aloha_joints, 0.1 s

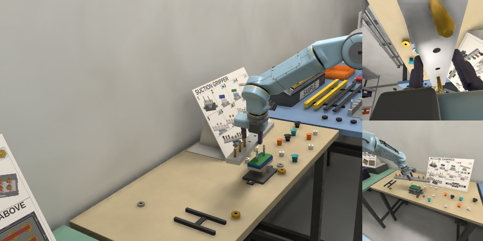R joints -10 32 -3 92 -34 63 -98, 612 22 150, 9 -25 -96, 99 14 5, 44. Torso joints 498. Base. Camera 28 1241 715, 56 -76 -34, -81 -58 -5
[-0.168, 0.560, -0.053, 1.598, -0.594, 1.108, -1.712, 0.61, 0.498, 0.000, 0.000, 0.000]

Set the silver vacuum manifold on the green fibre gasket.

[-0.145, 0.536, -0.081, 1.643, -0.580, 1.090, -1.651, 0.48, 0.498, 0.000, 0.000, 0.000]
